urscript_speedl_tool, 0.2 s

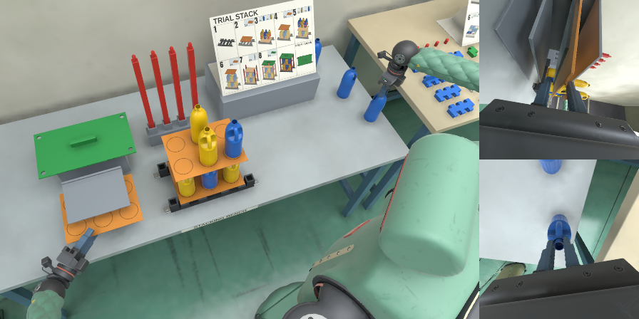R 631 1111 1029, 0 100 0, 73 0 69, 18. L -435 1182 436, 41 0 91, 0 -100 0, 30. Base. Camera 1997, 4 85 53, 100 -4 0

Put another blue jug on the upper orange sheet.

speedl(in_tool([0.001, -0.002, 0.003, 0.02, -0.01, 0.00]), a=5) # right
rq_move(255) # right
speedl(in_tool([0.000, 0.000, 0.000, 0.00, 0.00, 0.00]), a=5) # left
rq_move(185) # left
set_base([0.000, 0.000, 0.00])
